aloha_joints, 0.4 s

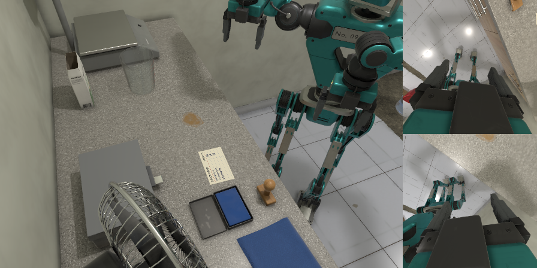R joints 26 113 9 129 -50 102 -140, 241 -331 1158, 0 0 -100, 0 -100 0, 94. L joints 114 14 -95 92 -67 90 -103, 410 -3 1095, 0 0 -100, 0 -100 0, 94. Torso joints 205. Camera 1036 -115 1626, -61 -27 -75, -41 91 1
[1.993, 0.241, -1.660, 1.598, -1.162, 1.576, -1.802, 1.00, 0.450, 1.973, 0.165, 2.258, -0.868, 1.786, -2.437, 1.00, 0.205]

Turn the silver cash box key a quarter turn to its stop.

[1.993, 0.240, -1.660, 1.596, -1.162, 1.576, -1.802, 1.00, 0.488, 1.914, 0.111, 2.259, -0.943, 1.756, -2.417, 0.56, 0.205]
